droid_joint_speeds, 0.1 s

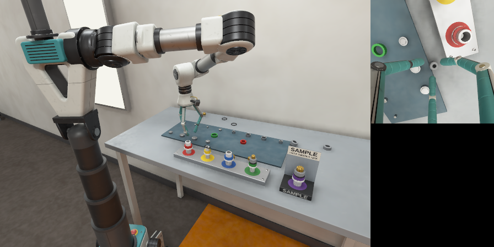R joints 60 99 -87 129 -107 66 108, 256 -387 87, 3 -3 -100, -29 96 -4, 37, tips 0 -25 199, 21 13 199, -21 13 199. Torso joints 505. Base. Camera -648 -551 561, 89 18 -42, 16 -98 -8

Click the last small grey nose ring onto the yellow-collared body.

[-0.07, -0.26, -0.04, -0.18, -0.04, 0.01, 0.49, 0.79, 0.000, 0.000, 0.000, 0.000, 0.000, 0.000, 0.000, 0.000, 0.000, 0.000, 0.000, 0.000, 0.00]
